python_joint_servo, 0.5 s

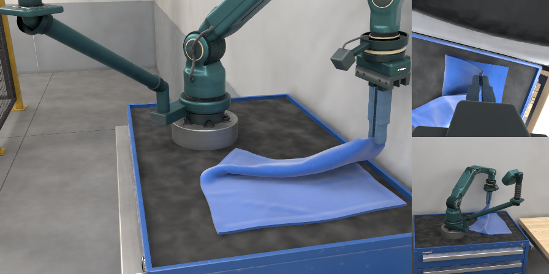R joints 2 41 64 6 72 -57, 371 -27 100, 6 11 -99, 80 -59 -1, 4. Camera 505 -760 391, -51 77 -39, 83 55 0
arm.servo_j([0.033, 0.713, 1.113, 0.113, 1.259, -0.999])
arm.gripper.move(0.004)

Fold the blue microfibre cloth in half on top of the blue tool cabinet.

arm.servo_j([0.075, 0.927, 0.908, 0.108, 1.247, -1.041])
arm.gripper.move(0.000)
